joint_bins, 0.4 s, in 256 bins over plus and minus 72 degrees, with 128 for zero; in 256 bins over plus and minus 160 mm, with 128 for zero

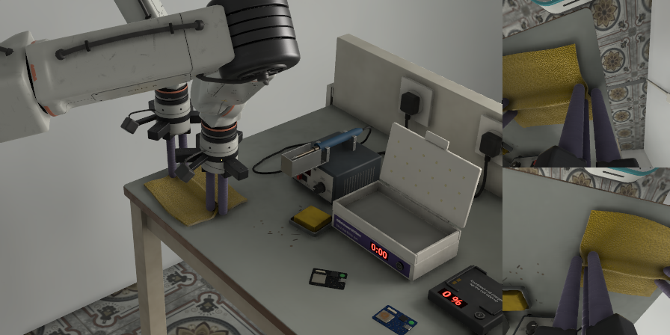R joints 106 32 45 107 -70 -59 26, 539 -138 15, 0 3 -100, -84 54 2, 14. L joints 121 -9 23 98 -22 -30 52, 547 16 15, 0 -4 -100, 5 100 -4, 15. Torso joints 703. Camera -214 -1190 919, 52 66 -54, 79 -62 1

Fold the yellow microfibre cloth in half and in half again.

128 128 128 128 128 128 128 28 123 137 136 128 106 121 147 31 129
